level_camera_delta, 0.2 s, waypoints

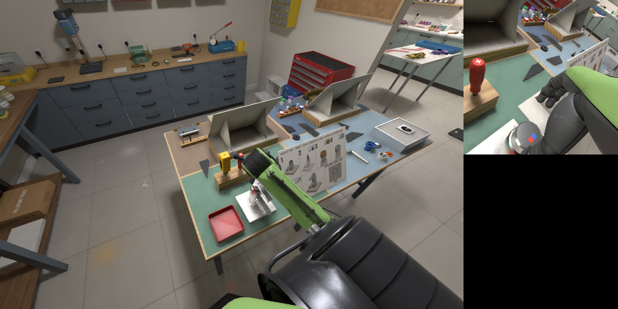R 109 572 439, -9 99 8, 64 0 77, 71, tips 15 4 124, 24 90 126, 6 90 125, -10 40 66. Base. Head -33 46. Camera 804, 0 72 70, 100 0 0

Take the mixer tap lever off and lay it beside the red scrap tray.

R500525499500493500500t500500500i500500500m500500500r500500500 B500500500 E501500
